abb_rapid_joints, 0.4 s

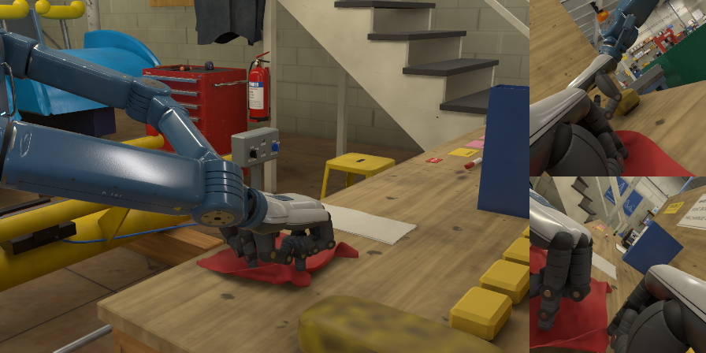R joints 79 67 -96 82 135 -24 -56, 845 -463 908, 28 21 -94, 76 55 35, 0, tips 30 63 114, 24 68 177, 9 62 106, -14 57 94, -32 55 85. L joints 71 1 -97 69 27 -5 49, 764 -392 880, 22 -54 -81, -33 74 -58, 0, tips 30 -63 114, 24 -68 177, 9 -62 105, -14 -57 94, -31 -55 85. Torso joints 380. Camera 681 -1382 1345, 10 96 -28, 99 -11 -1
T_ROB_R: MoveAbsJ [78.5,66.9,-96.3,81.6,134.9,-23.9,-56.2], vmax, fine, tool0;
T_ROB_R: g_MoveTo 0.0;
T_ROB_R: Set_thumb [29.8,62.9,114.3];
T_ROB_R: Set_index [24.4,67.9,176.7];
T_ROB_R: Set_middle [9.1,61.8,105.9];
T_ROB_R: Set_ring [-14.1,56.7,93.8];
T_ROB_R: Set_little [-31.6,54.8,85.0];
T_ROB_L: MoveAbsJ [71.0,1.0,-97.3,68.6,26.6,-5.0,49.4], vmax, fine, tool0;
T_ROB_L: g_MoveTo 0.0;
T_ROB_L: Set_thumb [29.7,-63.0,114.2];
T_ROB_L: Set_index [24.3,-68.4,177.0];
T_ROB_L: Set_middle [8.8,-62.0,105.5];
T_ROB_L: Set_ring [-14.2,-56.8,94.1];
T_ROB_L: Set_little [-31.4,-55.2,85.1];
Set_torso [380.2];

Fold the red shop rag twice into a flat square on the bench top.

T_ROB_R: MoveAbsJ [77.4,66.0,-96.7,79.9,138.6,-23.4,-60.3], vmax, fine, tool0;
T_ROB_R: Set_thumb [29.7,62.8,114.3];
T_ROB_R: Set_index [24.4,67.9,176.3];
T_ROB_R: Set_middle [9.1,61.8,105.8];
T_ROB_R: Set_ring [-14.1,56.7,93.7];
T_ROB_R: Set_little [-31.5,54.9,84.9];
T_ROB_L: MoveAbsJ [70.2,0.8,-96.9,68.1,26.1,-4.7,49.0], vmax, fine, tool0;
T_ROB_L: Set_thumb [30.4,-63.7,114.7];
T_ROB_L: Set_index [24.0,-67.6,176.6];
T_ROB_L: Set_middle [8.6,-61.6,106.0];
T_ROB_L: Set_ring [-14.2,-56.8,94.0];
T_ROB_L: Set_little [-31.8,-54.6,84.8];
Set_torso [379.2];
